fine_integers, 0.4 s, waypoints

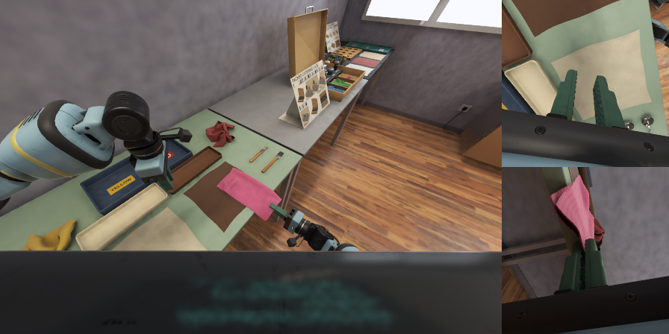R 427 -90 805, 63 78 0, 0 0 100, 3. L 373 232 1055, 0 1 -100, -96 -27 0, 21. Base. Head 0 49. Camera 95 0 1436, 66 0 -75, 0 -100 0
42704,-8982,80470,6421,18310,18294,272,37305,23172,105546,-24930,18983,61,2110,0,0,0,16,8507

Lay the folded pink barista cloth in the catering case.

45187,-5871,87670,7995,22586,14245,0,37304,23191,105518,-24930,18983,62,2110,20,-3,0,18,8505
